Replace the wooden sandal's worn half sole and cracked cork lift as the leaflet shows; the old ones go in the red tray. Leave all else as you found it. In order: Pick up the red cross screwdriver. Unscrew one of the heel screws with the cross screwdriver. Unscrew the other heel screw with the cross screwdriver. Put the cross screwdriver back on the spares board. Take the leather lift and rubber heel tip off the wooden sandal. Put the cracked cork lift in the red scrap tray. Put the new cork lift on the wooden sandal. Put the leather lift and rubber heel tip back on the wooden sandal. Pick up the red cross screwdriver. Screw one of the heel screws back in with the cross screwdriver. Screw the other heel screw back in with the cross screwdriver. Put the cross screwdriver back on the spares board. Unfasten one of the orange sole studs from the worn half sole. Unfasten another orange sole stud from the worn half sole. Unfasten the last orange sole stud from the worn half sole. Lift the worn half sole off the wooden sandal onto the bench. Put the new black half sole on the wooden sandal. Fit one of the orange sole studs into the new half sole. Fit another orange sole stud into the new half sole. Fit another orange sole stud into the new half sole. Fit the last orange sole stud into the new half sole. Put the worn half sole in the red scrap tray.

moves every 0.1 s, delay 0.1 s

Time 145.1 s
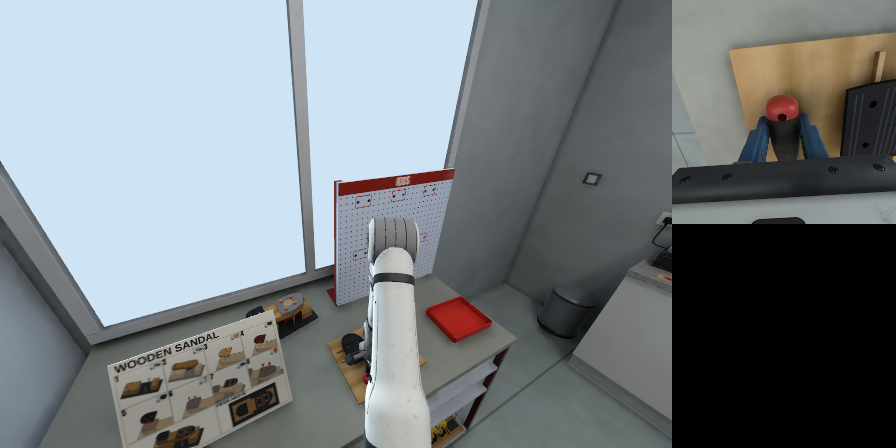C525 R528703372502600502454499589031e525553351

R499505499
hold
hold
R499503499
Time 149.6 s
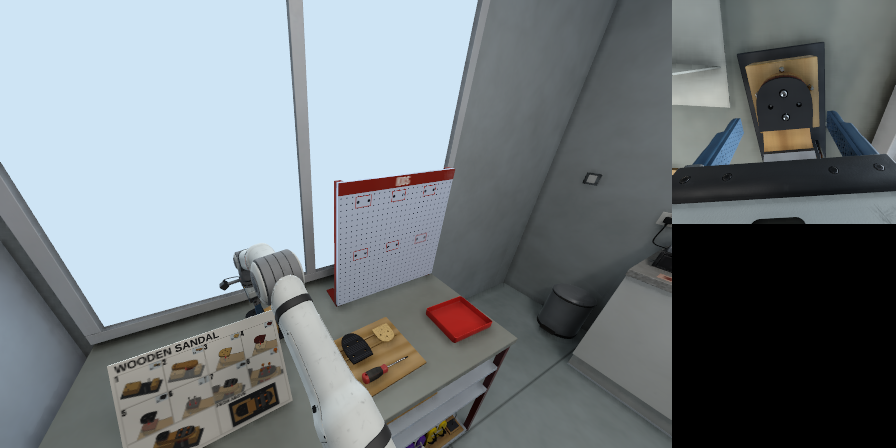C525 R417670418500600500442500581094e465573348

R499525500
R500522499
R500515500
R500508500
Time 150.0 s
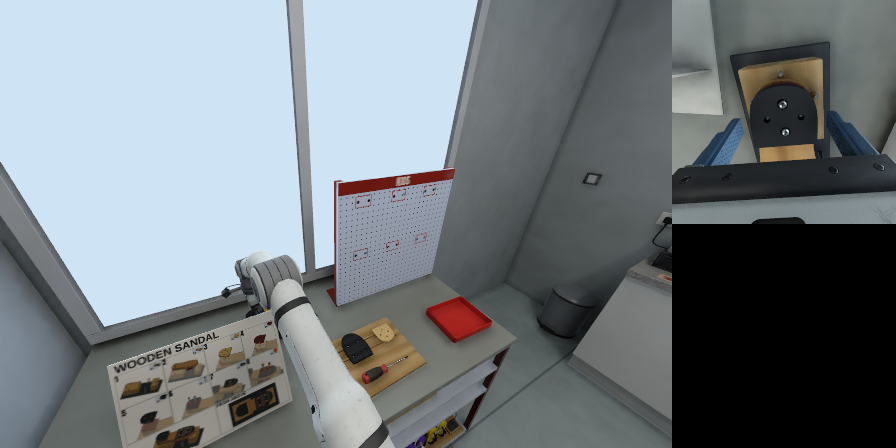C525 R416679418500600500442500581094e464578350

hold
hold
R501500499500500500460
R500500499500500500460
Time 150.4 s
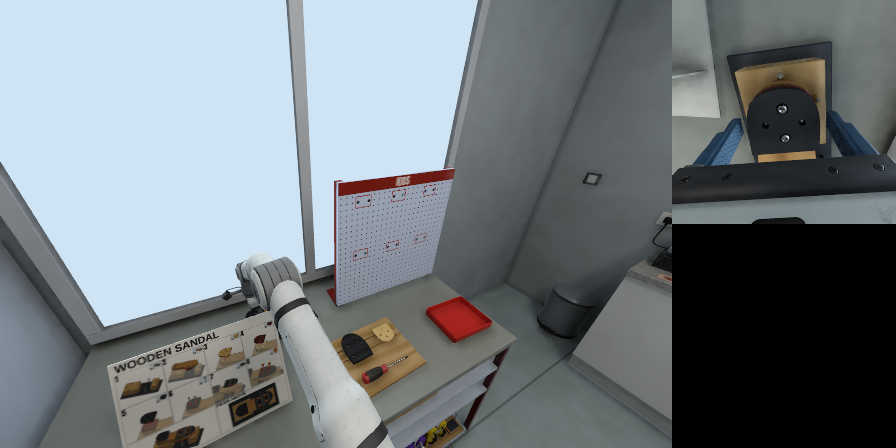C525 R416681418500600500442500581094e464579350

R500499500500500500460
R500499500500500500460
R501500500500500500460
R500500500500500500490
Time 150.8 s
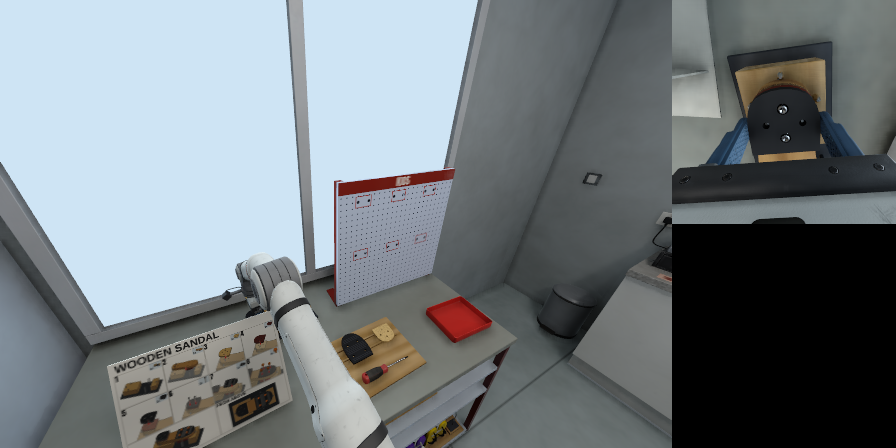C525 R417681418500600500442500581076e464579350

R500500500500500500490
R500500500500500500490
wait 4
R500495499
R500491499
R500491500
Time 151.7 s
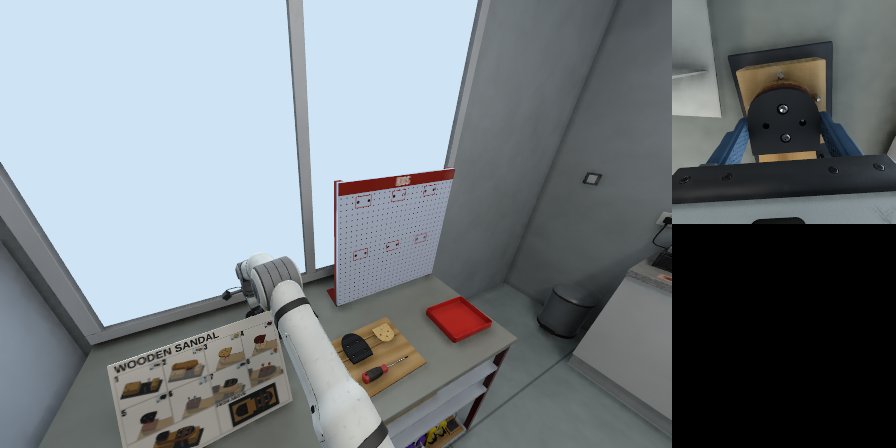C525 R417681418500600500442500581076e464579350

hold
hold
hold
hold
R500489500
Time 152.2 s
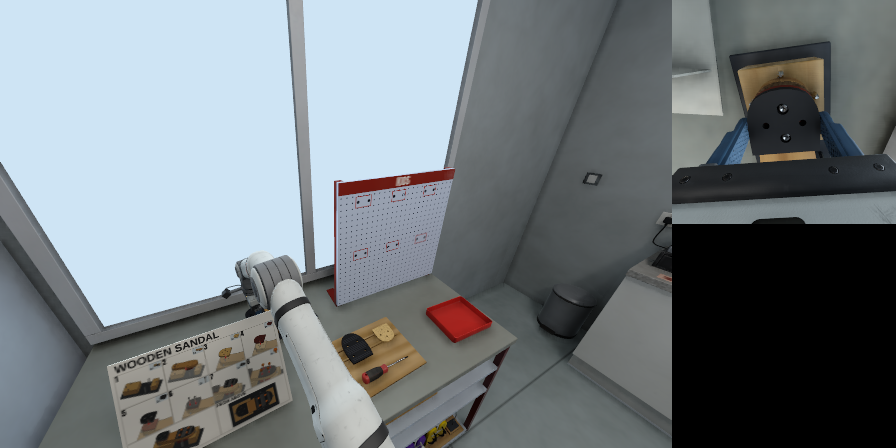C525 R417679418500600500442500581075e464578350

R502478501
R513472505
R528476509
R547486509
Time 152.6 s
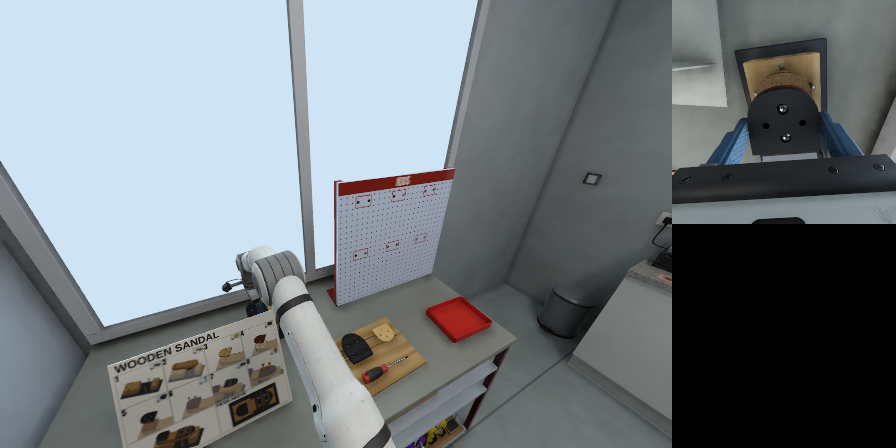C525 R420671419500600500442500581076e466574349

R559495502
R564502491
R563506483
R559515477
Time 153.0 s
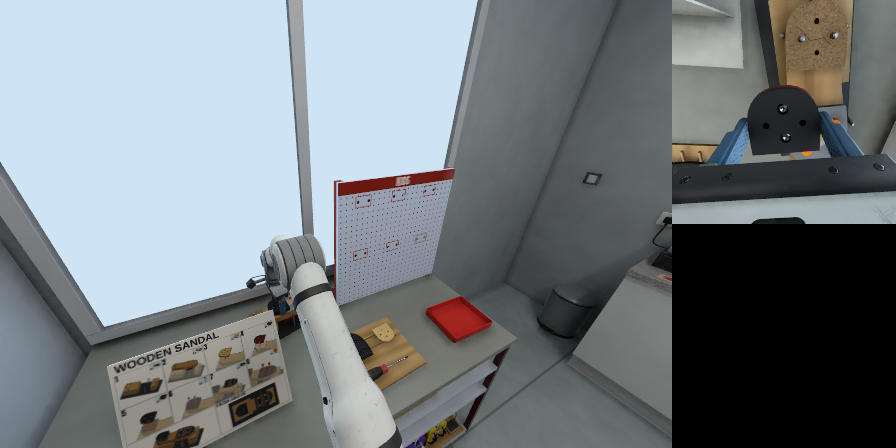C525 R443670419499600500442499581075e477563349

R553525475
R542540477
R531550482
R521554486
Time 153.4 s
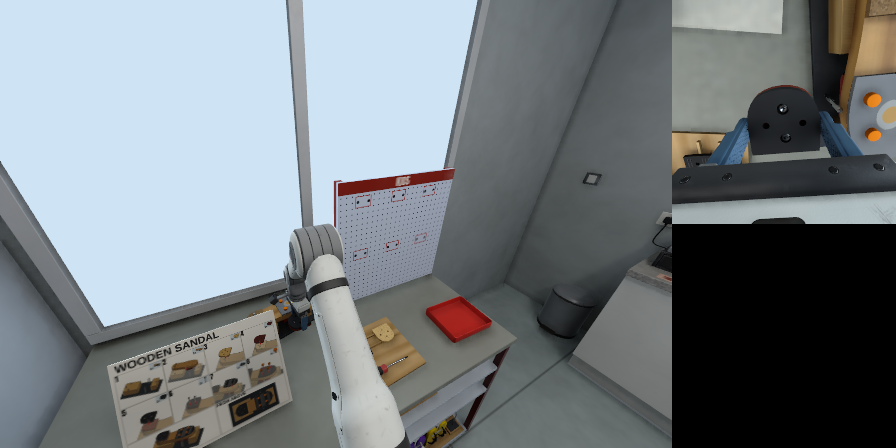C525 R462682410499600500442500581075e487557348

R516550490
R509539493
R504528497
R501517499
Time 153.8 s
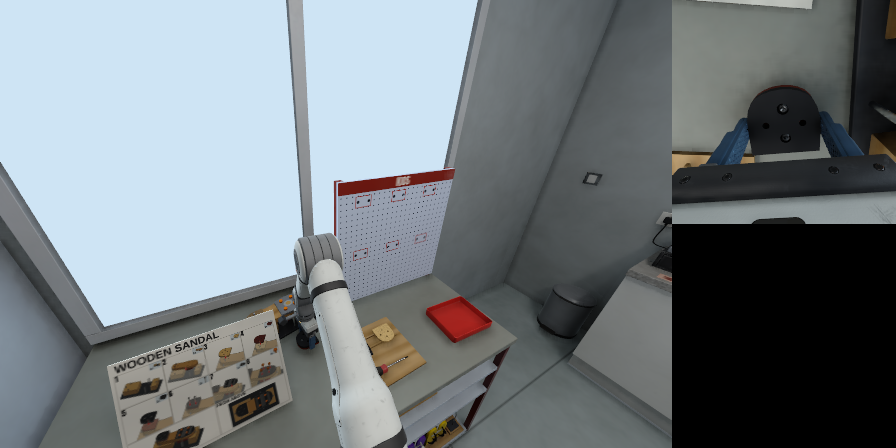C525 R468701406500600500442500581075e487565355

R501511500
R500507500
R500507500
hold
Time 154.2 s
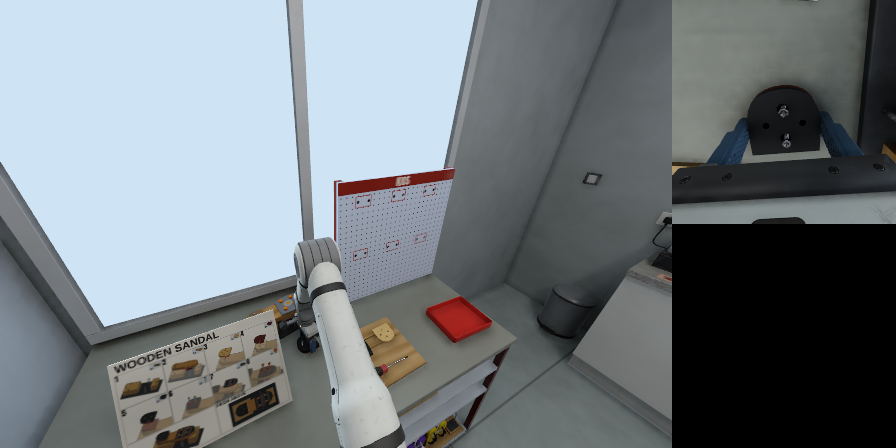C525 R468705406500600500442500581076e486569357

hold
R500501500
R500500500500500500518
hold
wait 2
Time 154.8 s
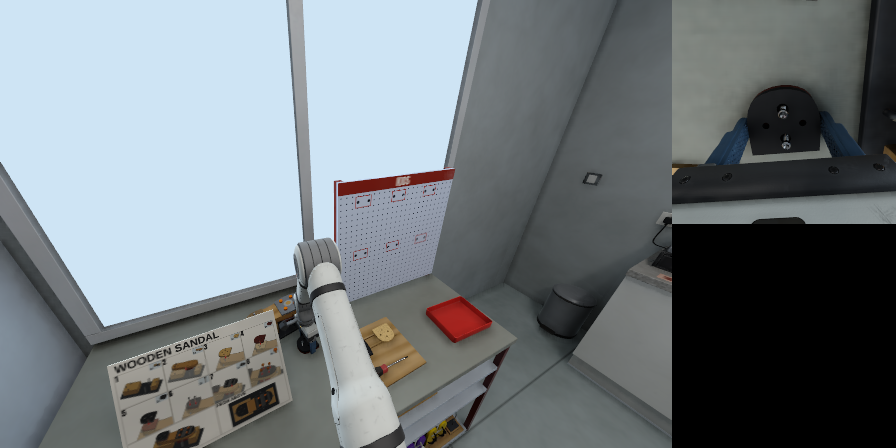C525 R468706406500600500442500581082e486570357

hold
hold
R500498500
R500491500
R500481500
